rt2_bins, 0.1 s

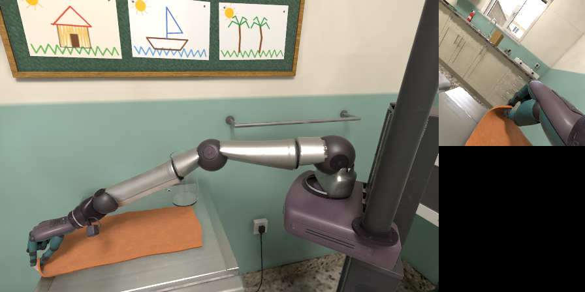R 720 531 36, 25 41 -88, 46 75 48, 0, tips 17 37 125, 20 51 126, 6 45 63, -10 43 56, -22 42 51. Camera 35 695 576, 47 -81 -36, -86 -51 1

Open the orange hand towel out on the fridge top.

0 125 126 142 131 126 129 255 128 128 128 128 128 128 128 128 128 128 128 128 128 128 128
